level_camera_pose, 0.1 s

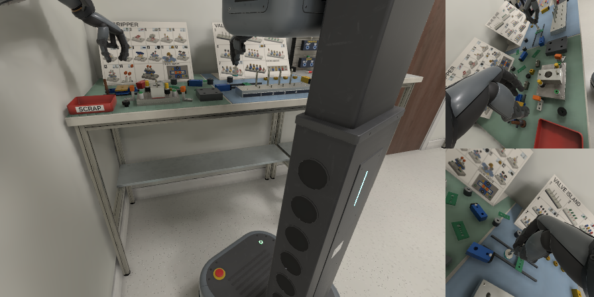R 56 136 1031, -3 100 8, -30 -8 95, 0, tips 17 40 123, 24 48 123, 6 57 125, -14 43 56. L -362 98 820, 0 100 0, -53 0 -85, 36, tips 16 -21 124, 26 -73 124, 6 -73 125, -13 -40 67. Base. Camera 1104, 0 48 88, 100 -1 0
R514534508497600508470492595000t500500500i500500500m500500500r500500500 L410524455500600500447500415036t500500500i500500500m500500500r500500500 B500500500

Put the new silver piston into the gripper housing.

R501533499497600508464492593000t502517493i500494497m500490495 L409524455500600500447500415036
